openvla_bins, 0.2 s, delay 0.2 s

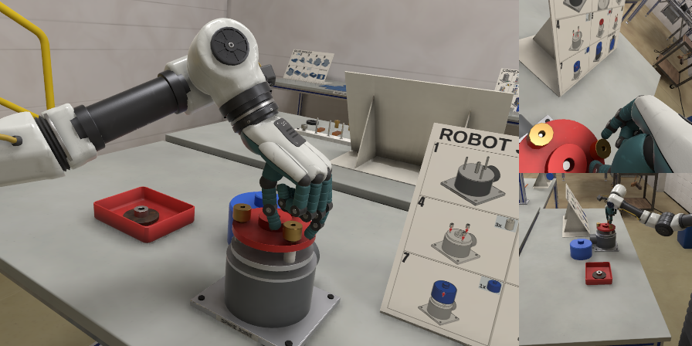R 43 65 530, -8 94 33, 92 19 -33, 18, tips 15 24 124, 15 70 126, 6 43 74, -10 40 66, -22 39 60. Base. Camera 387, 8 -94 -33

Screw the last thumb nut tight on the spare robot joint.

128 123 127 129 112 123 49 128 128 128 128 128 128 128 128 128 128 128 128 128 128 128 128 128 128
